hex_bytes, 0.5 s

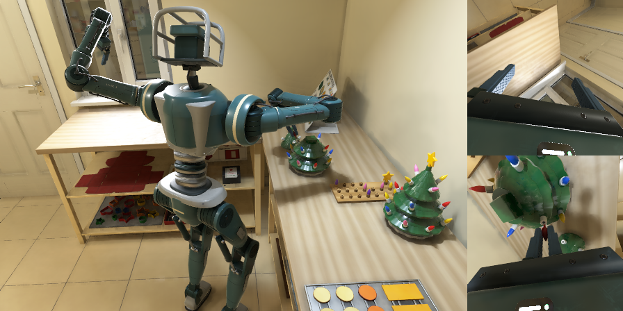R 260 676 1327, 44 90 0, -89 43 13, 11. L -663 296 1490, -51 77 39, -66 -64 40, 110. Base. Camera 835, -2 51 86, 100 5 0

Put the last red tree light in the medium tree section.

84E8048C5800800800EAA800800800800800800000800800800
